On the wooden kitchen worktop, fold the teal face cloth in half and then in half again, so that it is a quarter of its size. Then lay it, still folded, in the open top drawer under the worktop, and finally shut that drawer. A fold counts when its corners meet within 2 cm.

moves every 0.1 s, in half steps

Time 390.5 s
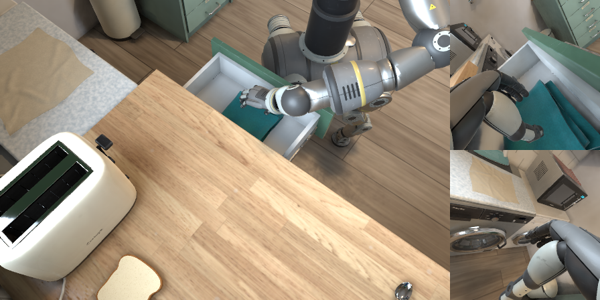C564 R460645485499600500400499492081t513490603i518589604m503589605r489590602l476588586e489601567 L514716390494599512576513436048t513490605i518430605m504429605r490429602l477430593e604648379

L471504531498500493500m500501500r500501500l500496499e464482480
L473506529498500493500l499498499
L471508531499500492500t500499500i500501500m500501500r500501500l500497499
L469508531501500490500t500496500i500502500l500501499
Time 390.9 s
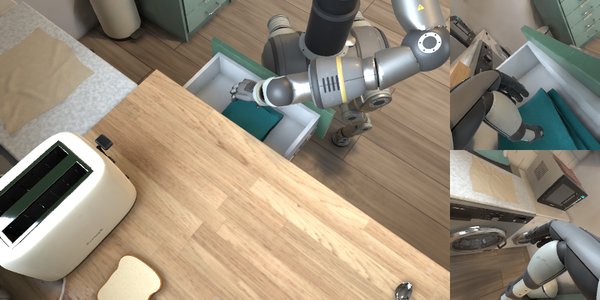C564 R460645485500600500400500492081t513490603i518589604m503589605r489590602l476588586e489601567 L508717397500599512576508436049t513491605i518430605m504430605r490429602l477428592e596645376

L470512530499502492500t500499500i500501500m500501500r500501500l500499500
L470514530499502492500t500497500i500502500m500502500r500501500l500502500
L471518528499500492500t500501500i500501500m500501500
L479520522501500493500i500500499
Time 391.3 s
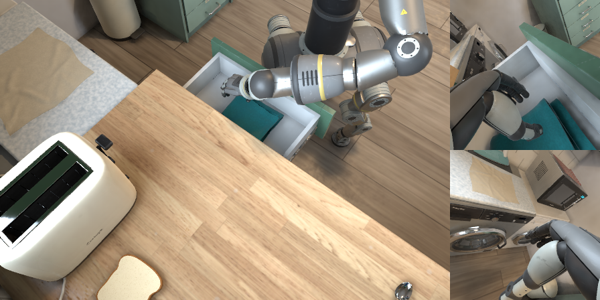C564 R460645485499600500400499492081t513490603i518589604m503589605r489590602l476588586e489601567 L502720403507599511576502435044t513489605i518432605m504431605r490430602l477429592e587649376

L487520515500500494500i500499500
L494526508498500496500
L496532505497500497500
L499522502
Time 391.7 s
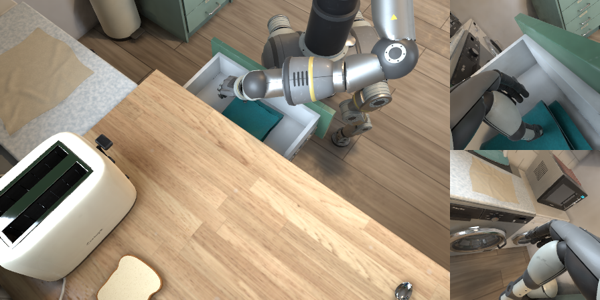C564 R460645485499600500400499492081t513490603i518589604m503589605r489590602l476588586e489601567 L500726405510599510576499435046t513490605i518431605m504431605r490431602l477429592e584654378

hold
hold
hold
Lt500499500i500501500m500501500r500501500
L503504500496502499500t500495500i500502500r500505500l500504500
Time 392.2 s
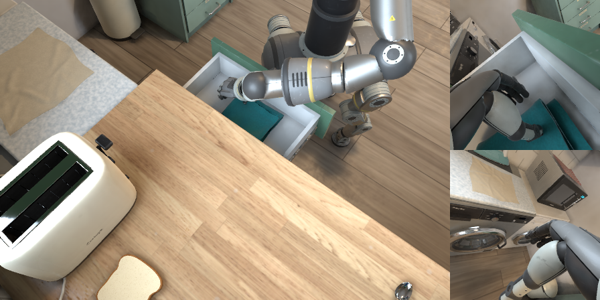C564 R460645485500600500400499492081t513490603i518589604m503589605r489590602l476588586e489601567 L500727405510599509576498435045t513490605i518431605m504432605r490431602l477430592e584655378

L504508501492502501500t500499500i500501500r500501500l499500500
L502510501492500501500t500498500i500501500m500501500r500503500l499503500
L502510501493500499500i500501500r500501500l500499500
Lt500498500r500503500l500503500
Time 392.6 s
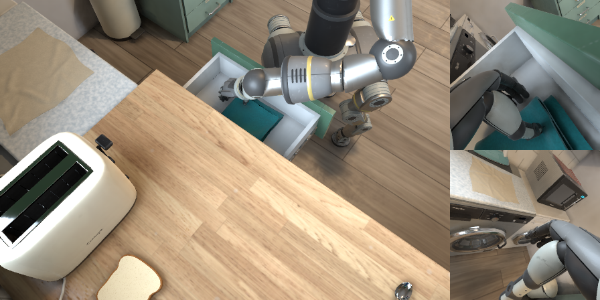C564 R460645485500600500400499492081t513490603i518589604m503589605r489590602l476588586e489601567 L501729405510599503576494435042t513487605i518433605m504433605r490434602l477432592e584655378

L503502500t500493499i500504500m500502500r500504500l500504500
L504502498498500499500t500498500i500502500r500501500l500501500
L504502498t500498500i500502500r500502500l500502500
L503500500498500499500t501494499i500504499m500503499r500504500l500504500
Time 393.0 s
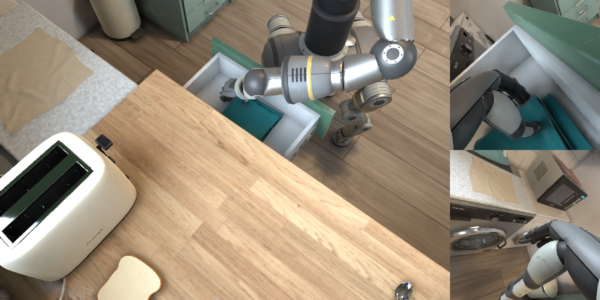C564 R460645485500600500400499492081t513490603i518589604m503589605r489590602l476588586e489601567 L501729405511599503576494435037t512484604i518435605m504434605r490437602l477434592e584654378

L504502498t500499500i500503500m500502500r500502500l500501500
Lt500501500i500501500m500502500r500502500l500502500
L501500498498500499500t500496500i500502500r500502500l500503500
L503498497t501489498i500505499m500503499r500503500
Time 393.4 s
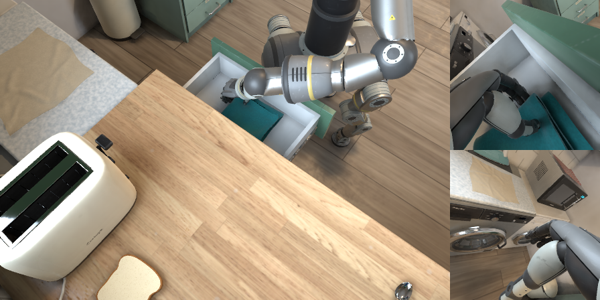C564 R460645485500600500400500492081t513490603i518589604m503589605r489590602l476588586e489601567 L502729404512599501575492435030t513480604i518439605m504437605r490440602l477438592e584654378

L503500497t501485497i500508499m500504499l500503500
L503500497t501487497i500507499m500504499r500503500l500503500
L503500497t501491498i500506499m500504500r500503500l500503500
L501500498498500499500i500504499m500504500r500503500l500504500
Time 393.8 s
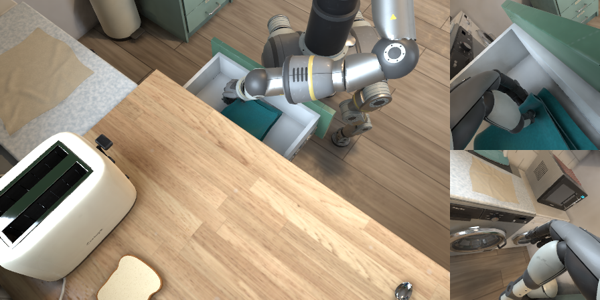C564 R460645485500600500400499492081t513490603i518589604m503589605r489590602l476588586e489601567 L502729404512599501576492435010t514467602i518447604m504442604r490444602l477442592e584653378

L501500498t500496499i500504499m500504500r500503500
Lt500496499r500503500l500503500
Lt500498500i500502500m500502500r500503500l500503500
Lt500501501i500500501
Lt499503501r500502500l500502500
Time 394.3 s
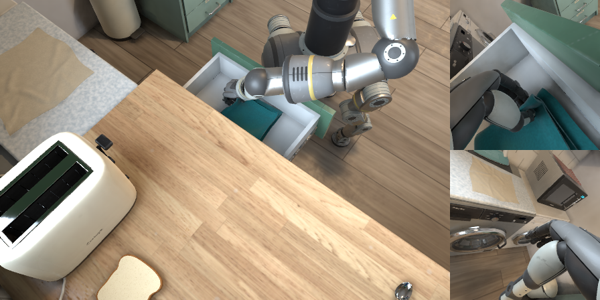C564 R460645485500600500400499492081t513490603i518589604m503589605r489590602l476588586e489601567 L503729404512599501575491435008t514467602i518448604m504444604r490448602l477446592e584653377

Lt499504501r500502500l500502500
hold
Lt499503501i500499500
Lt500503501
Lm500500501
Lt500503501
Lt500501500
L501500498t500496499i500502500m500501499r500501500
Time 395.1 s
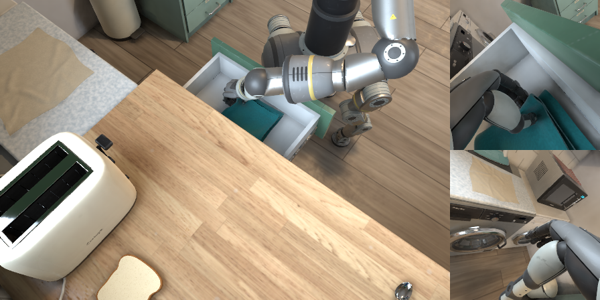C564 R460645485500600500400499492081t513490603i518589604m503589605r489590602l476588586e489601567 L503729404512599501575491435013t513472604i518447605m504445605r490449602l477448592e584653377

L503500497t500491498i500505499m500502499
L503500497t501489497i500506499m500503499
L504500498t501490497i500505499l500501500
L504500498i500505499m500504499r500501500l500502500
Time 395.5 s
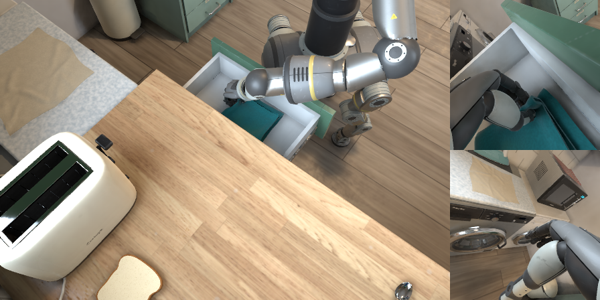C564 R460645485500600500400499492081t513490603i518589604m503589605r489590602l476588586e489601567 L503728403512599501575491435005t513466603i518450604m504446605r490450602l477448592e584652377

L503498497t501492497r500502500
Li499506498
Lt500491496l500501500
Lt500491497m500503500
hold
Lr500501500
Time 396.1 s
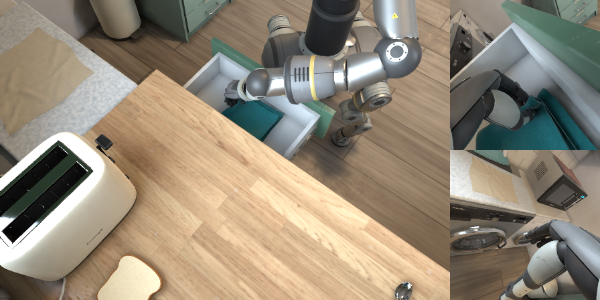C564 R460645485500600500400499492081t513490603i518589604m503589605r489590602l476588586e489601567 L503728403512599501575491435004t513466603i517450605m503449605r490453602l477451592e585652377

Li500507498m500503499r500502500l500501500
Lt501491496
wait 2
L502498501l500501500
L503494500
L503490497
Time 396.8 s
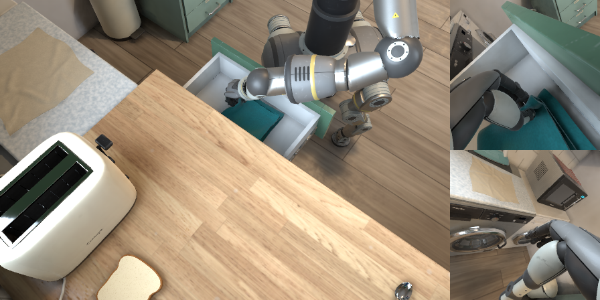C564 R460645485500600500400500492081t513490603i518589604m503589605r489590602l476588586e489601567 L504727403512599501575491435003t513466603i517450605m503449605r490454602l477452592e585651377

L501488496
L501484496
L501480496
L501480496
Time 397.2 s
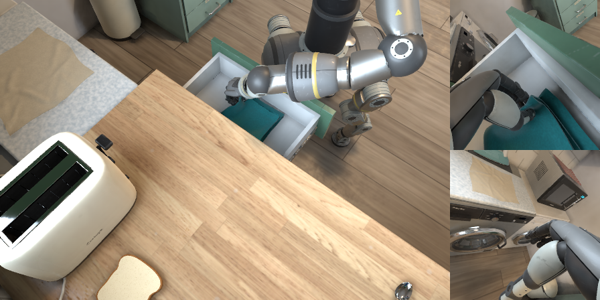C564 R460645485500600500400499492081t513490603i518589604m503589605r489590602l476588586e489601567 L504724402512599501575491435003t513466603i517450605m503450605r490454602l477452592e585648375

L501484496
L501492496
hold
hold
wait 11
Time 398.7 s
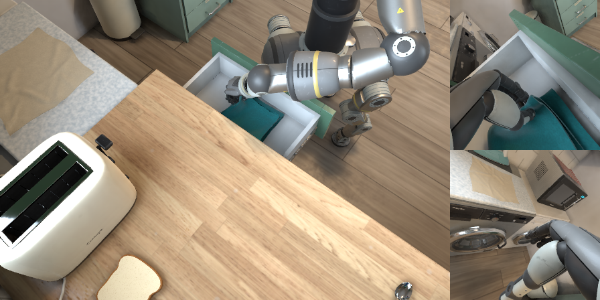C564 R460645485500600500400499492081t513490603i518589604m503589605r489590602l476588586e489601567 L504722401512599501575491435003t513466603i517450605m503450605r490454602l477452592e585646374

L500494500503502500500
L501488498
L503486500504500501500
L504486501
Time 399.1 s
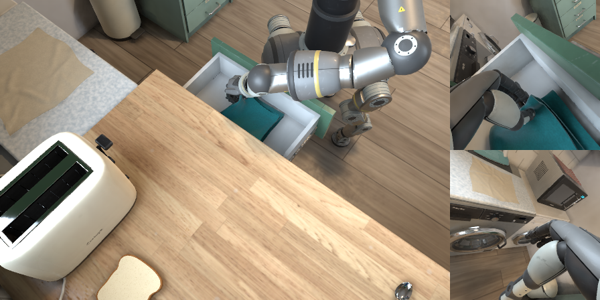C564 R460645485500600500400499492081t513490603i518589604m503589605r489590602l476588586e489601567 L504720401512599503575493434003t513466603i517450605m503450605r490454602l477452592e586645374

L504486501504498501500
L504488501504498501500
L504488501506500502500
L504488501506500502500
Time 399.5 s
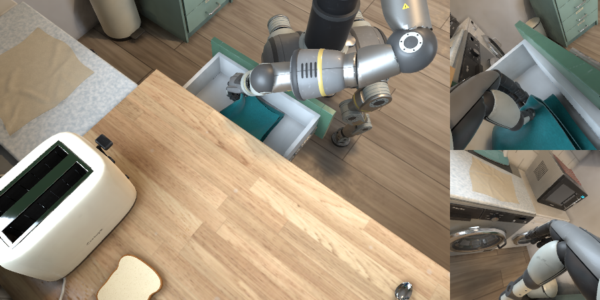C564 R460645485500600500400500492081t513490603i518589604m503589605r489590602l476588586e489601567 L505717402511599506576496435003t513466603i517450605m503450604r490454602l477452592e587642373

L506490502507500501500
L507492504507498501500e505488497
L509492505507498501500
L509492508507500501500
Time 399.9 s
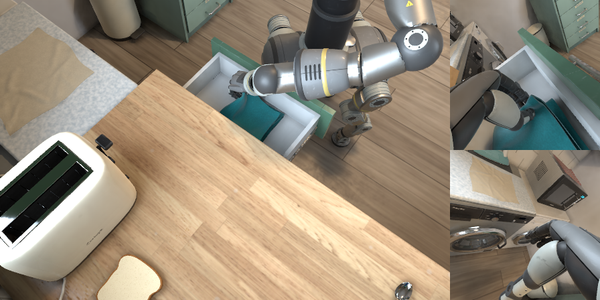C564 R460645485500600500400499492081t513490603i518589604m503589605r489590602l476588586e489601567 L507715402510599511576500435003t514466602i517450605m503450605r490454602l477452592e589640372

L509494508507500501500
L509496508506500502500
hold
hold
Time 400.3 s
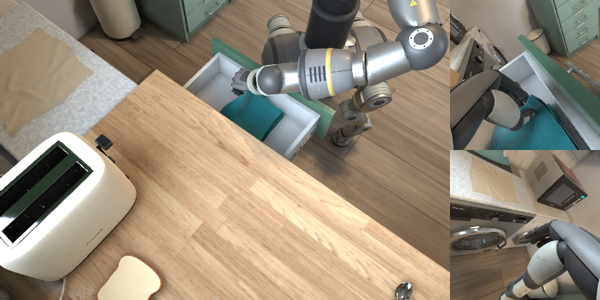C564 R460645485500600500400500492081t513490603i518589604m503589605r489590602l476588586e489601567 L508714404509598515576503435003t514465602i517450605m503450605r490454602l477452592e591640373

hold
L500500500
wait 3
L500504503
L502510504
L502514504
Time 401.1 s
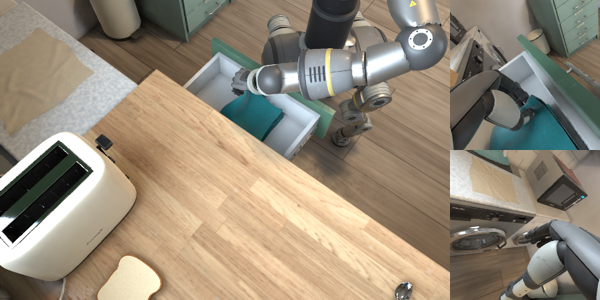C564 R460645485500600500400499492081t513490603i518589604m503589605r489590602l476588586e489601567 L508715404509598515576503435003t514465602i517450605m503450605r490454602l477452592e591640373

L500514503500500497500
L500514503
L500514503498500499500
L500514506
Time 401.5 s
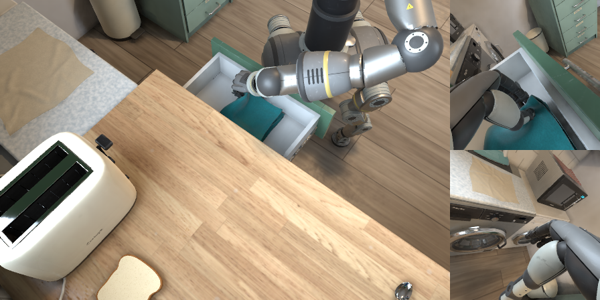C564 R460645485500600500400500492081t513490603i518589604m503589605r489590602l476588586e489601567 L509718405510598515576502435003t514465602i517450605m503450605r490454602l477452592e590643374

L499514504
L500516503497500500500
L500514503
L500514503497500500500
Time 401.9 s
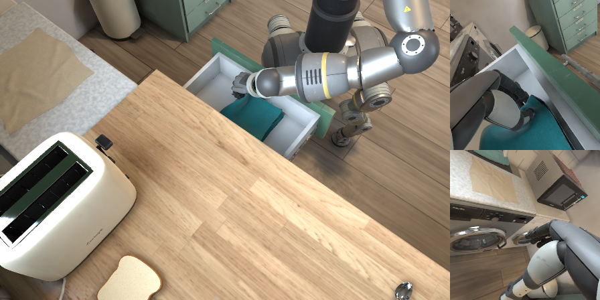C564 R460645485500600500400499492081t513490603i518589604m503589605r489590602l476588586e489601567 L509722406510599513576501435003t514465602i517450605m503450605r490454602l477452592e590645375

L499512502
L499506502498500499500
hold
hold
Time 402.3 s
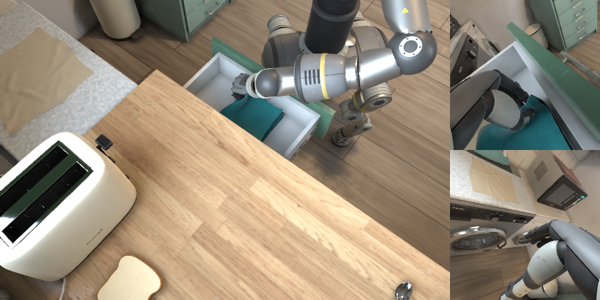C564 R460645485500600500400499492081t513490603i518589604m503589605r489590602l476588586e489601567 L508723406511599512576500435003t514466602i517450605m503450604r490454602l477452592e589646375

L499504502499500502500
L497508503
L495510503497500503500
L493510502
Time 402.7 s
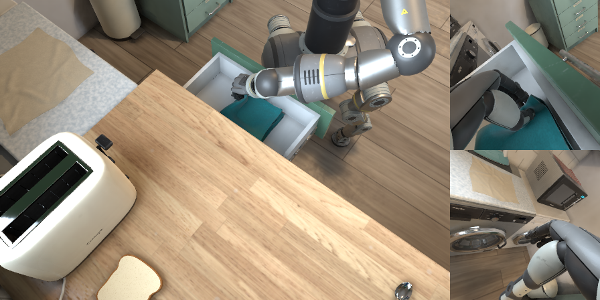C564 R460645485500600500400500492081t513490603i518589604m503589605r489590602l476588586e489601567 L508724407509599511576500435003t514465602i517450605m503450604r490454602l477452592e589647376

L495510503497500503500
L495510506496500502500
L493510505496500502500
L495508503497500503500
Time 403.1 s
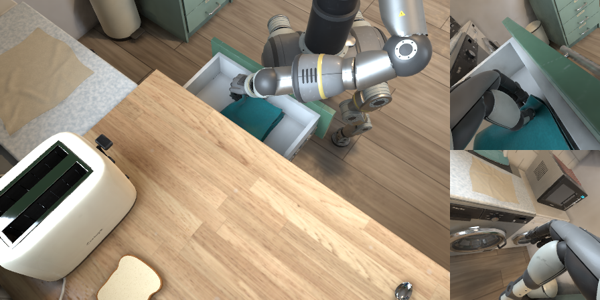C564 R460645485500600500400499492081t513490603i518589604m503589605r489590602l476588586e489601567 L506727407508599509576500435003t514465602i517450605m503450605r490454602l477452592e588650376

L496506502
L497502503502500501500
L497500503502500501500t500495499i500505499m500501500r500499500l499498500
L497502503t499502501i500501500m500499500r500496500l499495500
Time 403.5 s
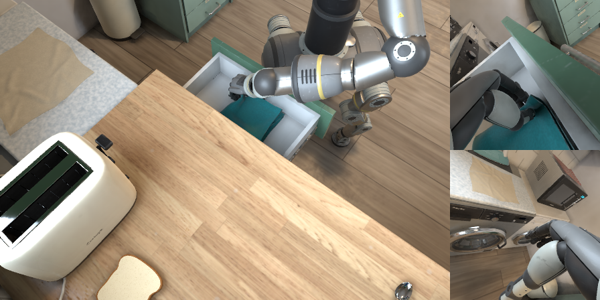C564 R460645485500600500400499492081t513490603i518589604m503589605r489590602l476588586e489601567 L506727408506599509576501435003t514466603i517450605m503450605r490454602l477452592e588651377

L495502503502500501500t499511502i500495501m500495501r500492500l500493500
L495500503t499508501i500498500m500499500r500495500l500495500
L493498505t499510501i500495500m500496500r500494500l500494500
L493498505i500499500m500499500r500499500l500498500
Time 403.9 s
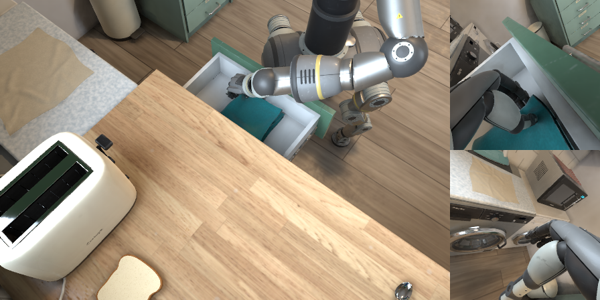C564 R460645485500600500400499492081t513490603i518589604m503589605r489590602l476588586e489601567 L505727409506599510576502435015t512474604i518447605m503447605r490447602l477445592e588652377

L493500505t500506500i500496500m500496500r500496500l500496500
L493500505t500501500i500499500m500499500r500498500l500499500
L493500505t500503500i500496500m500496500r500495500l500495500
L493500505t500501500i500498500m500498500r500498500l500498500
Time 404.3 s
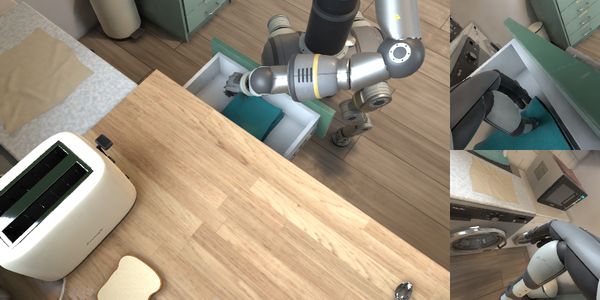C564 R460645485500600500400499492081t513490603i518589604m503589605r489590602l476588586e489601567 L503727410506599510576502435022t512479604i518444605m503444605r490443602l477442592e587653378

L493500505t500504500i500495500m500495500r500495500l500495500
L496500505t500506500i500493500m500493500r500493500l500493500
L497500503t500509500i500490500m500490500r500490500l500491500
L499498502t500501500i500499500m500499500r500500499l500500499
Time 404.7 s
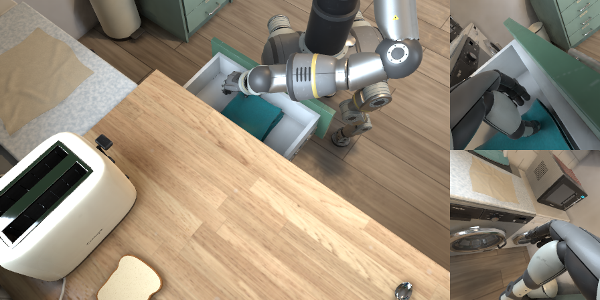C564 R460645485500600500400499492081t513490603i518589604m503589605r489590602l476588586e489601567 L502727411506599510576502435036t512485604i518436606m503436605r490435603l477433592e586654378

L500484500t500502500i500499500m500499500r500499500l500500499
L501472498502500501500t500501500i500499500m500499500r500499500l500499500
L498466496t500506500i500495500m500495500r500494500l500495500
L498470496502500501500t500501500i500499500m500499500r500499500l500499500
